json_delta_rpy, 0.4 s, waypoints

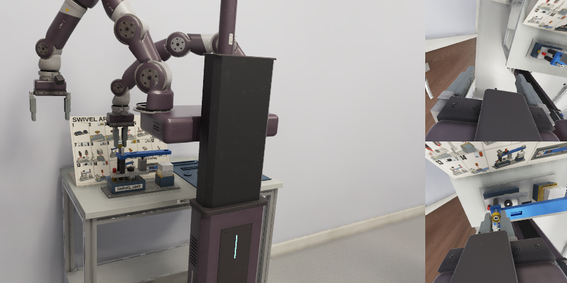R 314 220 189, 0 0 -100, 1 -100 0, 21. L 268 475 312, 0 1 -100, 0 -100 -1, 94. Base. Camera -1060 650 551, 83 -52 -23, -51 -86 7

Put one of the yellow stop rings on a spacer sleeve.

{"right": {"position": {"x": -0.3, "y": -0.3, "z": -23.2}, "grip": 0.17}, "base": {"forward": 0.1, "left": 0.1, "turn_left": 0.0}}
